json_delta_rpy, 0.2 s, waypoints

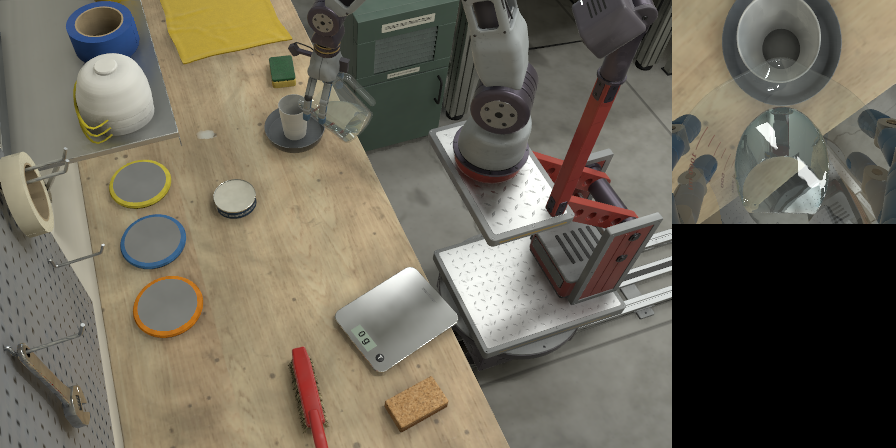R 553 -253 150, 5 -4 -100, -61 -79 0, 117, tips 18 -69 146, 18 64 148, -18 58 148, -18 -64 149. Camera 914 902 1318, -19 -55 -81, -95 32 0

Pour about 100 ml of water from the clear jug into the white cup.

{"arm": {"position": {"x": 0.6, "y": -0.5, "z": 2.6}, "rotation": {"roll": 0.8, "pitch": 1.0, "yaw": 0.0}, "grip": 0.81, "thumb": {"thumb_x": 0.0, "thumb_y": 24.2, "thumb_z": 5.2}, "index": {"index_x": 0.0, "index_y": -39.0, "index_z": 3.9}, "middle": {"middle_x": 0.0, "middle_y": -48.7, "middle_z": -4.4}, "ring": {"ring_x": 0.0, "ring_y": 32.3, "ring_z": 3.1}}}
